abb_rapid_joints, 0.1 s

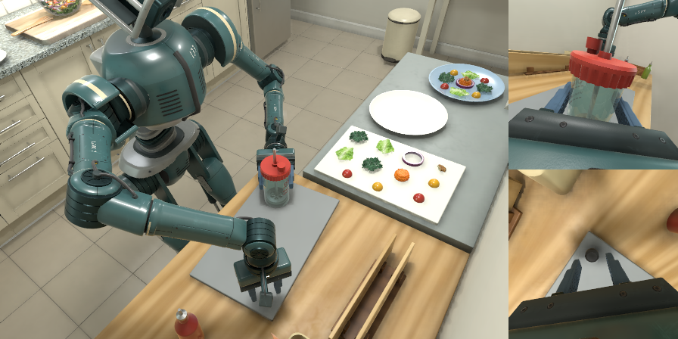R joints 103 39 -124 79 -74 67 73, 540 -273 921, 0 0 -100, -63 -78 0, 46. L joints 14 41 -54 117 -48 1 -97, 404 -1 947, 53 -85 0, -85 -53 -1, 71. Torso joints 423. Base. Camera 791 -590 1715, -43 56 -71, 83 55 -7
T_ROB_R: MoveAbsJ [102.5,39.1,-123.9,78.9,-74.5,66.8,72.5], vmax, fine, tool0;
T_ROB_R: g_MoveTo 46.0;
T_ROB_L: MoveAbsJ [14.5,41.4,-54.2,116.9,-48.1,0.8,-96.9], vmax, fine, tool0;
T_ROB_L: g_MoveTo 70.6;
Set_torso [422.8];
Set_base [0.0,0.0,0.0];

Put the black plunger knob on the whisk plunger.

T_ROB_R: MoveAbsJ [102.2,38.9,-123.9,78.6,-74.5,66.6,72.5], vmax, fine, tool0;
T_ROB_R: g_MoveTo 40.0;
T_ROB_L: MoveAbsJ [14.3,41.3,-54.0,117.0,-48.2,0.9,-97.0], vmax, fine, tool0;
T_ROB_L: g_MoveTo 55.0;
